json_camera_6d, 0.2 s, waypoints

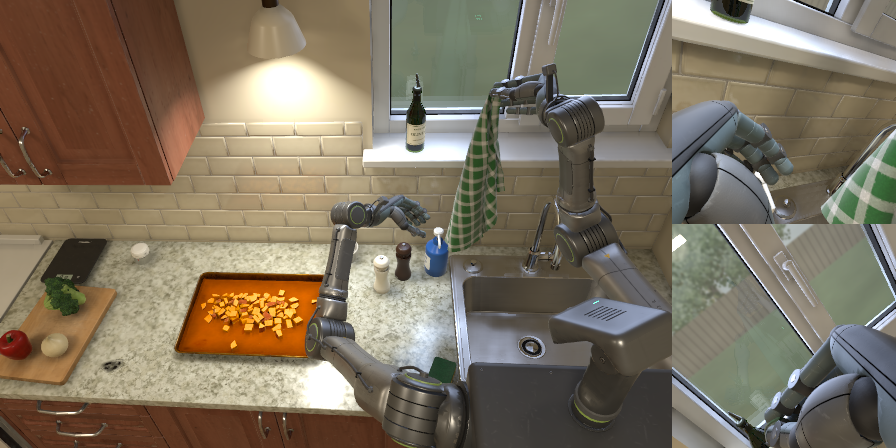R 360 -294 1175, -66 -16 73, 68 -53 50, 0, tips 17 45 149, 26 61 150, 4 58 150, -15 58 144, -33 60 130. L 247 3 1538, 82 52 23, -22 67 -70, 50, tips 18 -22 148, 25 -90 149, 5 -90 149, -15 -90 145, -33 -93 130. Camera 2292, -7 -73 -68
{"right": {"position": [0.360, -0.294, 1.175], "rotation": [-0.309, -0.833, -0.459, 0.684, -0.529, 0.502], "gripper": 0.000, "thumb": [0.017, 0.045, 0.149], "index": [0.026, 0.061, 0.150], "middle": [0.004, 0.058, 0.150], "ring": [-0.015, 0.058, 0.144], "little": [-0.033, 0.060, 0.130]}, "left": {"position": [0.247, 0.003, 1.538], "rotation": [0.520, -0.529, -0.671, -0.224, 0.673, -0.705], "gripper": 0.050, "thumb": [0.018, -0.022, 0.148], "index": [0.025, -0.090, 0.149], "middle": [0.005, -0.090, 0.149], "ring": [-0.015, -0.090, 0.145], "little": [-0.033, -0.093, 0.130]}}

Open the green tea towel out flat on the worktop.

{"right": {"position": [0.360, -0.294, 1.175], "rotation": [-0.310, -0.830, -0.464, 0.681, -0.534, 0.501], "gripper": 0.000, "thumb": [0.018, 0.058, 0.145], "index": [0.024, 0.053, 0.147], "middle": [0.005, 0.055, 0.148], "ring": [-0.015, 0.058, 0.144], "little": [-0.033, 0.061, 0.130]}, "left": {"position": [0.301, 0.017, 1.552], "rotation": [0.515, -0.531, -0.673, -0.225, 0.674, -0.703], "gripper": 0.050, "thumb": [0.018, -0.022, 0.148], "index": [0.025, -0.090, 0.149], "middle": [0.005, -0.090, 0.149], "ring": [-0.015, -0.091, 0.145], "little": [-0.033, -0.092, 0.130]}}
